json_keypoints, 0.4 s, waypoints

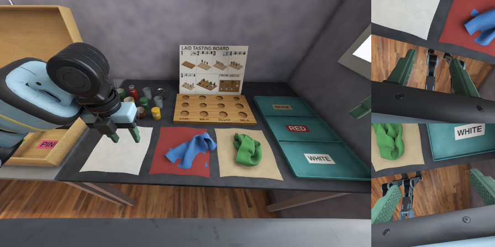R 396 -459 1118, 2 6 -100, 0 -100 -6, 110. L 400 179 1010, 0 0 -100, 0 -100 0, 55. Base. Head 0 49. Camera 188 0 1319, 66 0 -75, 0 -100 0
{"right": {"points": [394.3, -466.1, 1237.7, 396.2, -394.3, 1121.6, 396.8, -524.1, 1114.2]}, "left": {"points": [400.1, 179.6, 1129.9, 399.6, 141.8, 1010.0, 399.7, 216.7, 1009.8]}, "base": [0.0, 0.0, 0.000], "head": [0.002, 0.851]}

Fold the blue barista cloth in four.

{"right": {"points": [381.1, -495.0, 1201.9, 381.3, -413.0, 1092.8, 388.2, -541.4, 1073.7]}, "left": {"points": [400.3, 179.4, 1130.8, 399.6, 141.7, 1010.9, 399.7, 216.6, 1010.8]}, "base": [0.0, -0.1, 0.000]}
